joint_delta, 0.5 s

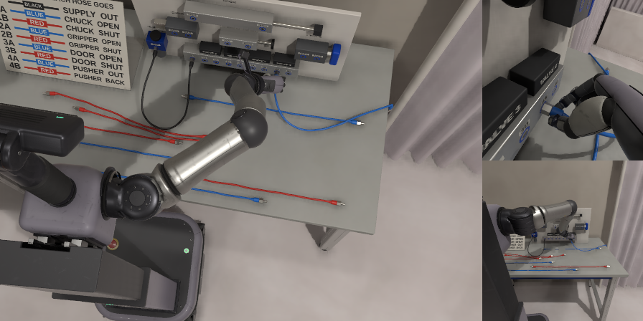R joints 108 55 27 89 40 55 -5, 544 -440 854, 58 -6 -81, -9 -100 0, 0, tips 10 32 104, 13 50 105, 6 37 53, -8 36 47. Torso joints 795. Base. Camera -178 -425 2281, 30 4 -95, 9 -100 -2

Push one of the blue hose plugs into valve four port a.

R501502500501493496502500t510527486i506473486m500500500r500499501 B500500500
